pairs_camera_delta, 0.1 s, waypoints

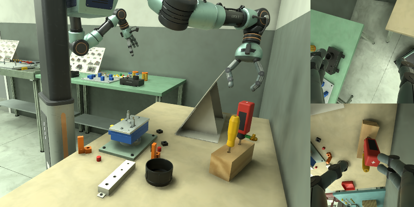R 307 -65 788, -21 98 -1, 87 18 -46, 56, tips 0 -37 145, 12 36 146, -12 36 146. L -141 -360 1490, 33 78 53, -8 58 -81, 126, tips 0 75 145, 12 -74 147, -12 -74 147. Base. Camera 418, 5 -96 -28

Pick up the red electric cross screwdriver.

R: position x=+3 y=+15 z=-17 rotation rx=-1.8 ry=+6.0 rz=+2.6 grip=-1 thumb thumb_x=+0 thumb_y=+0 thumb_z=+0 index index_x=+0 index_y=+0 index_z=+0 middle middle_x=+0 middle_y=-1 middle_z=+0 | L: position x=+0 y=+0 z=+0 | base forward=+0 left=+0 turn_left=+0.1
